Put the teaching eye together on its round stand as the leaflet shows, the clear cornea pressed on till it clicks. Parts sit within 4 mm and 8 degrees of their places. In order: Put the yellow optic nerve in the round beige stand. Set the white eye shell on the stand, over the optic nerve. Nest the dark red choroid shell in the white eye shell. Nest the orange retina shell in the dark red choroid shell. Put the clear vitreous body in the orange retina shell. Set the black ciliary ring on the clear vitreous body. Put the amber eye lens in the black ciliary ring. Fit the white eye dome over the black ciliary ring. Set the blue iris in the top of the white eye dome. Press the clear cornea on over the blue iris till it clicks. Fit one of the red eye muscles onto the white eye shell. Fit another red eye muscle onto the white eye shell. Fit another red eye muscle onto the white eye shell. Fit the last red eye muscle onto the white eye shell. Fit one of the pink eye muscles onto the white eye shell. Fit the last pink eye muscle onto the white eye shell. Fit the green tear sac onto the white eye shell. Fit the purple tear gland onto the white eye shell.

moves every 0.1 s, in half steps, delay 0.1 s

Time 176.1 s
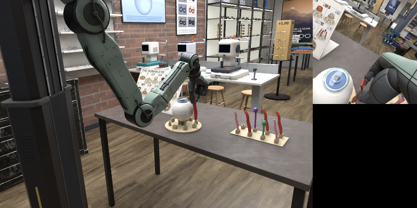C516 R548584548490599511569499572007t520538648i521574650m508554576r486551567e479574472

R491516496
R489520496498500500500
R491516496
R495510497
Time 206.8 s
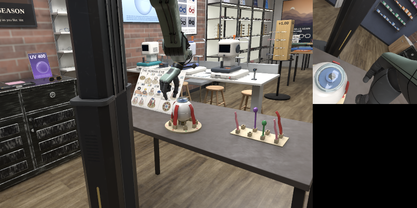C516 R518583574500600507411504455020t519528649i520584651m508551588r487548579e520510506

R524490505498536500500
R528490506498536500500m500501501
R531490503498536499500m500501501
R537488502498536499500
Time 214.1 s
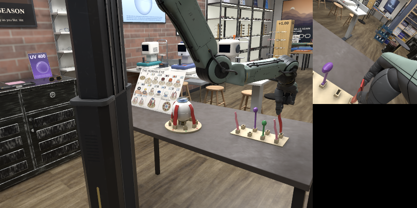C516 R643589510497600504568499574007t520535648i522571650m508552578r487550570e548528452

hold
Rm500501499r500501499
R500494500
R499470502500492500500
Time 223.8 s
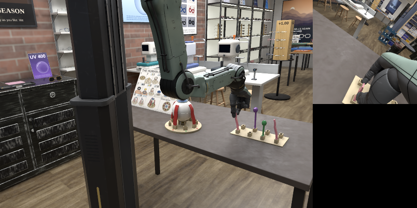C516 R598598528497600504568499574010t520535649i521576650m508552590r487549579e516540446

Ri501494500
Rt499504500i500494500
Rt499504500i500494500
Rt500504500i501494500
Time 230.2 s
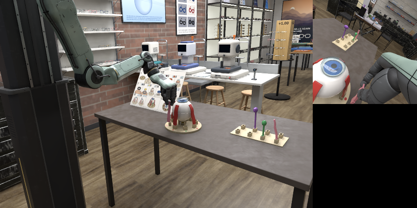C516 R513584543510599504570496428001t520541648i522567651m508554576r487551568e431535494

R498496535500534500500
R501496531500534500500
R502498528502536500500
R504500524500536500500
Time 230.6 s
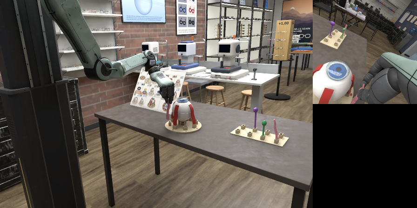C516 R513584551512599502547496412001t520541648i522567651m508554576r487551568e438528507

R507500519500536500500
R508502515500534500500
R506504509500534500500
R504504507502534500500
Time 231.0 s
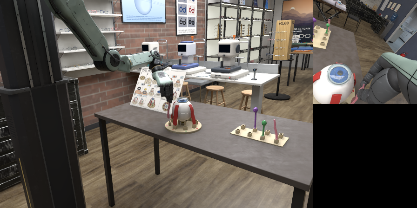C516 R514584555513599499524496403001t520541648i522567651m508554576r487551568e444522515

R503502503500526500500
R502502501500518500500
hold
hold
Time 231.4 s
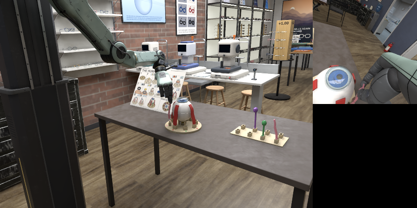C516 R515585556513599496504496400001t520541648i522567651m508554576r487551568e450515521

hold
R503506503500502500500
R504512507498502500500
R502514510498502499500
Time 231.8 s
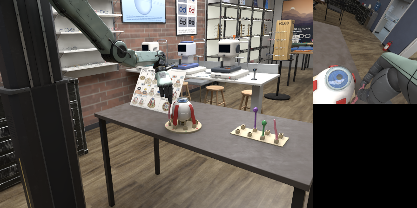C516 R516586556513599496502496400001t520541648i522567651m508554576r487551568e452512523

R502514508498502499500
R501508504
hold
hold
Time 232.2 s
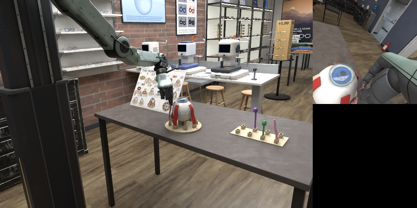C516 R516589557513599494501494400001t520541648i522567651m508554576r487551568e454509526

hold
R500508500e500510498
R500520500e500520500
R500522500e500524500
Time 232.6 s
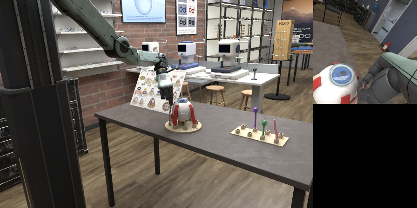C516 R516590557513599494501494400001t520541648i522567651m508554576r487551568e454511525

R500514500e500518500
Re500506500
hold
hold
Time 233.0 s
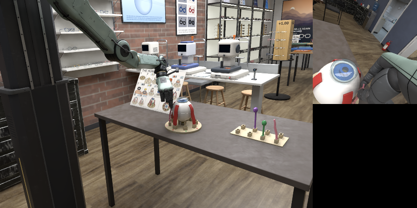C516 R516593557513599494501494400001t520541648i522567651m508554576r487551568e453514525

hold
R500502500
R500512498
R498520499t503511497i502488496
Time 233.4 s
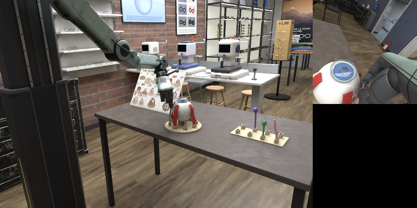C516 R516593557513599494501494400001t520541648i522567651m508554576r487551568e454513526

R500516500t501504499i501496499
R500508502t499500500i500501500
Rt499499500
hold
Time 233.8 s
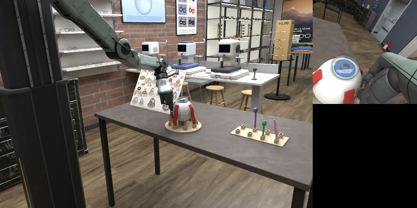C516 R516596557513599494501494400002t520540649i522568651m508554576r487551568e455512527

Rt500499500i500500499
R498498499t500497500i499503500
R483488498t500493499i498509499m500498503r500499503
R467480498t500493500m500499504r500498507
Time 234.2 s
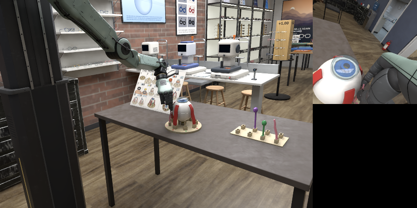C516 R516596557513599494501494400005t520538649i522570650m508554576r487551568e454512527

R462480497500492498500t500497500m500499509r500497508
R465484492500480498500t500501500i500501500m500501506r500499507
R477492481500472500500t500503500m500500503r500499505
R491502469500466500500m500500503r500500503
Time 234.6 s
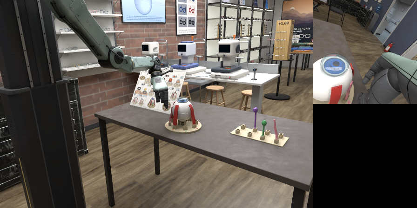C516 R508592556515599496511494401013t520533648i521578650m508553584r487549577e443526516

R501508451500464500500m500500503r500500502
R507510435500464500500
R513508417498466500500m500500503
R519504407496466501500
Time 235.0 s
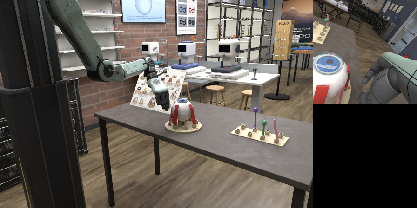C516 R508593544514599500538495407011t520535648i521577650m508553587r487548580e433537499

R528502401497466503500
R534500400497468503500m500500501
R536498401497468503500
R539496403497466503500
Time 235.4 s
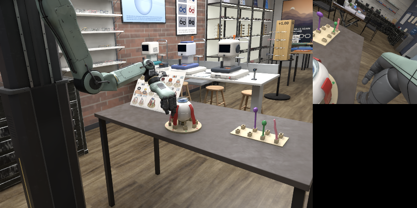C516 R515593522511599501560495420011t520535648i521577650m508553589r487548580e425543481

R539494405496466501500
R540494408498466499500
R539496413500464498500
R538496417501466498500
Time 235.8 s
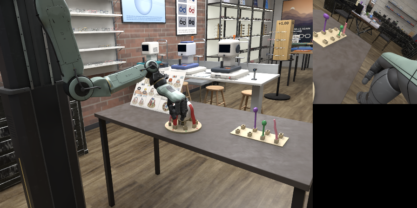C516 R524592502508600503580495440011t520535648i521577650m508553589r487548580e418545471

R531496429501474496500
R522498444501482496500
R513500468
R504500491500498498500
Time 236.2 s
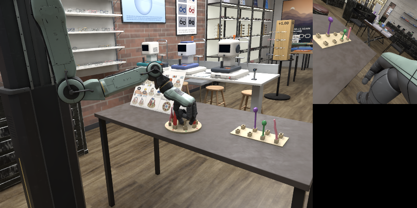C516 R530591487509599505589495455011t520535648i521577650m508553589r487548580e415545468

hold
hold
hold
hold
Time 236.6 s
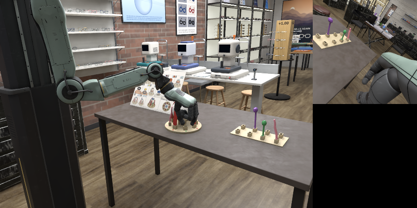C516 R530591487509599505589494455011t520535648i521577650m508553589r487548580e414545468

B502500502
B508500507
B516500513
B524500520
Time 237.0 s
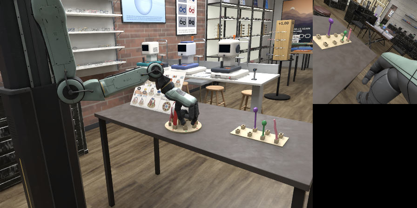C516 R532591488509599505590494457011t520535648i521577650m508553589r487548580e418545466

R506504499 B531501527
R504502501 B538501534
B545502537
B551502541
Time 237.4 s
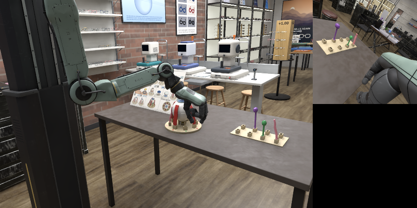C516 R545591494509599506594494466011t520535648i521577650m508553589r487548580e433545460

B555502544
B557502547
B560503550
B561503551
